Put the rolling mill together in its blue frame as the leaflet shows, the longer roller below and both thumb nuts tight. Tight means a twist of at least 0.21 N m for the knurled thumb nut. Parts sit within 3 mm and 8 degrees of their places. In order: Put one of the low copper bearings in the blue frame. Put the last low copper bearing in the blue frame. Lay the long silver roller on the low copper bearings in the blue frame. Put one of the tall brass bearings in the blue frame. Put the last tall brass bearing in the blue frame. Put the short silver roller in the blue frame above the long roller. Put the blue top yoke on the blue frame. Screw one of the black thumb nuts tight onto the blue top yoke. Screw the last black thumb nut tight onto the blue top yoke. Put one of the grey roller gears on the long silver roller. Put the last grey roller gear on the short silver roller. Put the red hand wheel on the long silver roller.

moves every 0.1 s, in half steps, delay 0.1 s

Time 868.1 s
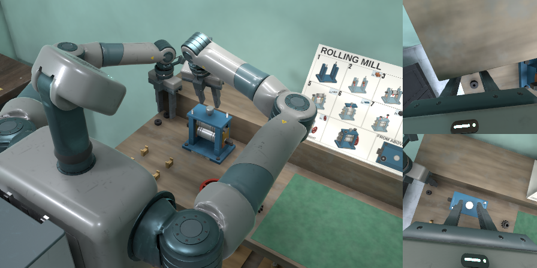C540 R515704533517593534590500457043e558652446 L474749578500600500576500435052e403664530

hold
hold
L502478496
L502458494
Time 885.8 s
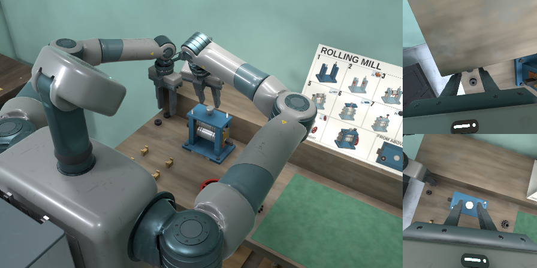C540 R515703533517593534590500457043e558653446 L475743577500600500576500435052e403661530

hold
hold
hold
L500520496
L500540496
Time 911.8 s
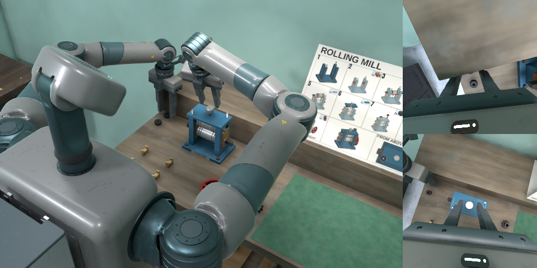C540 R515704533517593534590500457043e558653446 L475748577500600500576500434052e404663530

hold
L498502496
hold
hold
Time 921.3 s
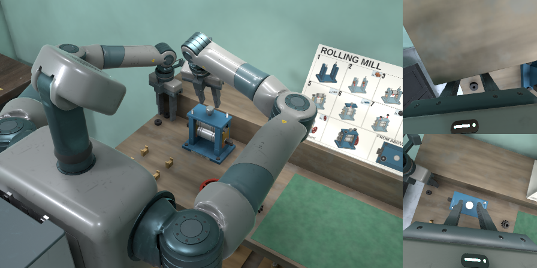C540 R515703533517593534590500457043e558652446 L475751577500600500575500434052e404665530

L500458498
L500446498
L500450496
L500466496
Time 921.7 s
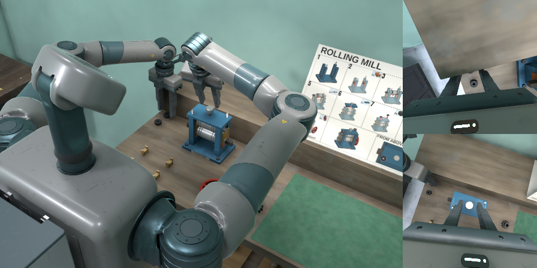C540 R515703533517593534590500457043e558652446 L475745578500600500576500434052e403663530

hold
hold
hold
hold
L498520494
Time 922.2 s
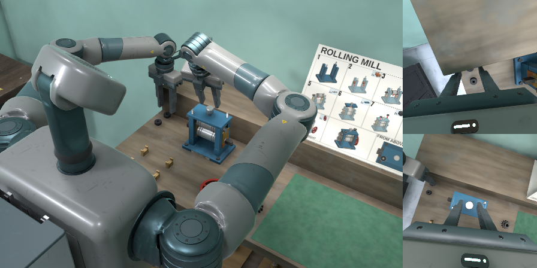C540 R515704533517593534590500457043e558652446 L475742578500600500576500434052e403661530

L498542494
L498552494e526532497
L500546496e528526497
L500528496
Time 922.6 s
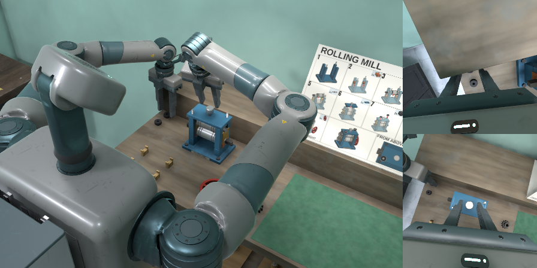C540 R515703533517593534590500457043e558652446 L475747577500600500576500434052e404663530

hold
hold
hold
hold
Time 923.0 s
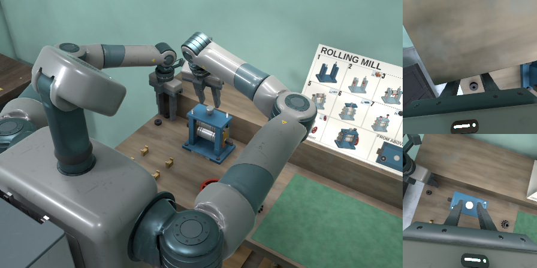C540 R515703533517593534590500457043e558653446 L475751577500600500575500434052e404664530

L500480498
L500460498
L500448498
L498452496500498500500
L498466496
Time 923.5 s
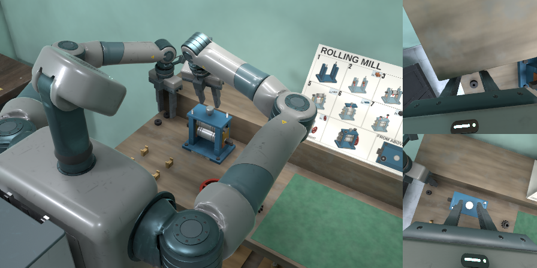C540 R515703533517593534590500457043e558653446 L475746578500600500576500434052e404662530

hold
hold
hold
hold
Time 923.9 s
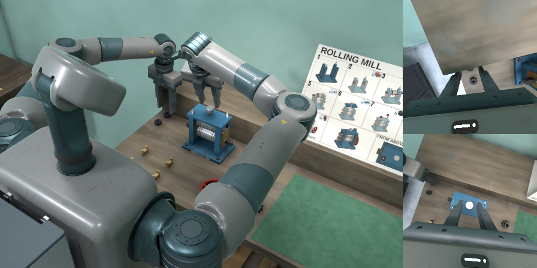C540 R515703533517593534590500457043e558653446 L475743577500600500576500435052e403660530

L502520496
L502540496
L502550496
L500544496
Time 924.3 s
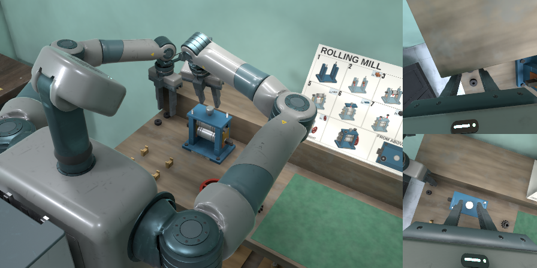C540 R515703533517593534590500457043e558653446 L475746577500600500576500435052e404661530

L500526496
hold
hold
hold
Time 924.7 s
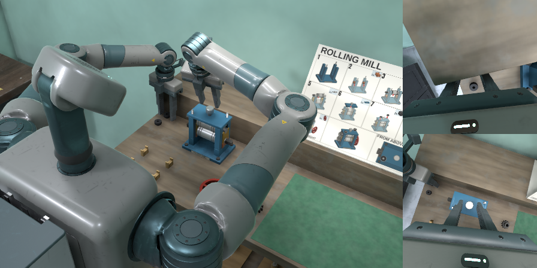C540 R515703533517593534590500457043e558653446 L475751577500600500576500435052e405665530

L498478496
L498460496
L500446496
L500450494
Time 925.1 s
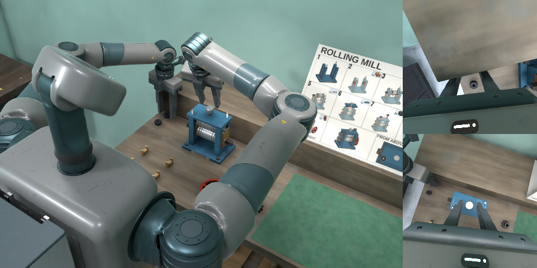C540 R515704533517593534590500457043e558653446 L475747577500600500576500435052e404663530

L500464494500502500500
hold
hold
hold
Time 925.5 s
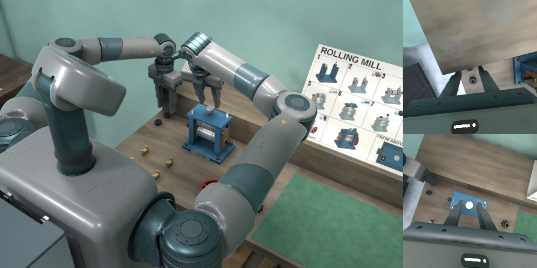C540 R515703533517593534590500457043e558653446 L475742577500600500576500435052e403660530

hold
L498520498
L498540498
L498552498
L500546498
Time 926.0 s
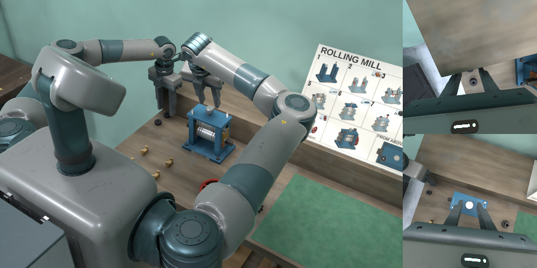C540 R515703533517593534590500457043e558653446 L475745577500600500576500435052e403661530

L500528496
hold
hold
hold
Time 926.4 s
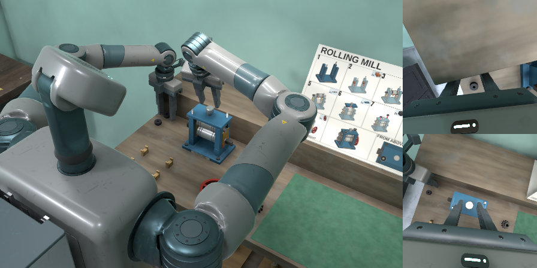C540 R515703533517593534590500457043e558653446 L475751577500600500576500434052e404665530

L500478498
L498460498
L500448498
L498452496
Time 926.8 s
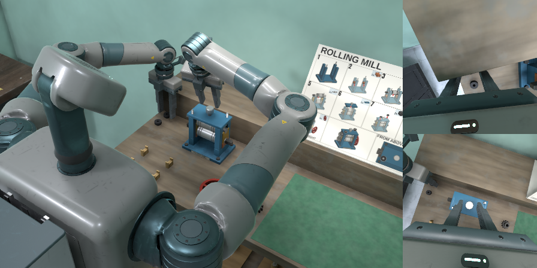C540 R515704533517593534590500457043e558653446 L475747578500600500576500435052e404663530

L498468496
hold
hold
hold
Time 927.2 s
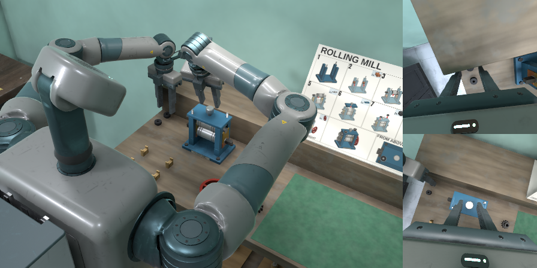C540 R515703533517593534590500457043e558653446 L474742578500600500576500434052e403661530

L500520496502498500500
L500540496
L502550494
L502542496
L502526496
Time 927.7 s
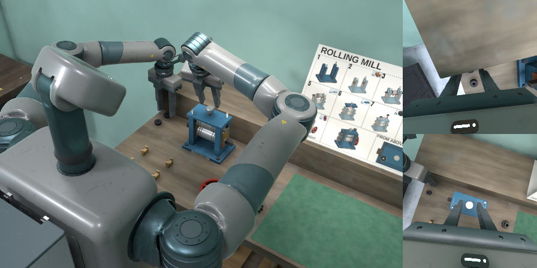C540 R515703533517593534590500457043e558653446 L474746577500600500576500435052e403663530

hold
hold
hold
L500478496
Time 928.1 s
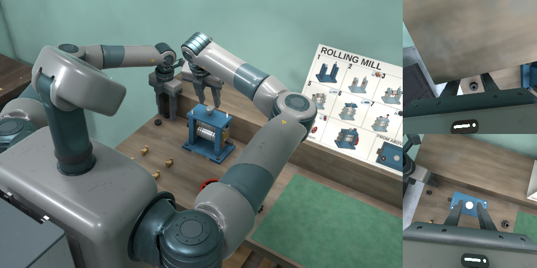C540 R515703533517593534590500457043e558653446 L475751577500600500576500435052e404665530

L498458496
L498446496
L498450494
L498466494498500500500
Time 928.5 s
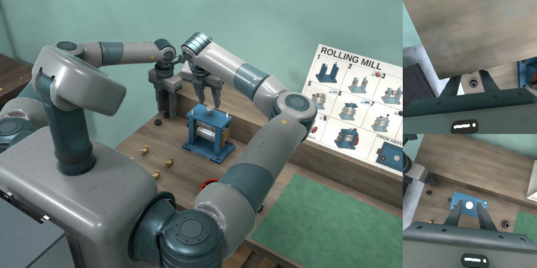C540 R515704533517593534590500457043e558653446 L475747577500600501576500435052e403662530

hold
hold
hold
L500520496
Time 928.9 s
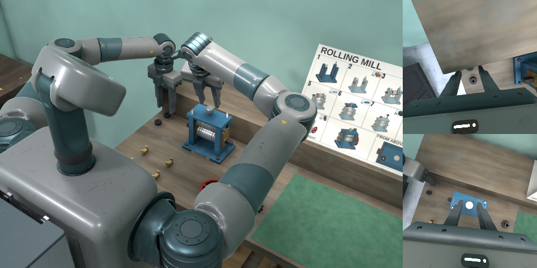C540 R515703533517593534590500457043e558653446 L475742577500600500576500435052e402661530

L500542496e528524497
L498552496
L498544496
L498528496
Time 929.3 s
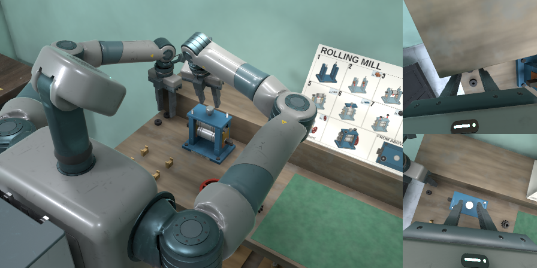C540 R515703533517593534590500457043e558652446 L474747577500600500576500435052e403663530

hold
hold
hold
hold
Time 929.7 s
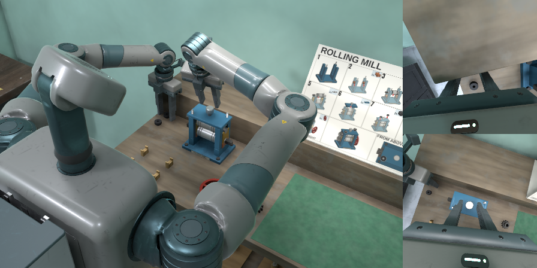C540 R515703533517593534590500457043e558652446 L474751577500600500576500435052e403664530

L502478498
L502458498
L502446500
L502452498
L500468498
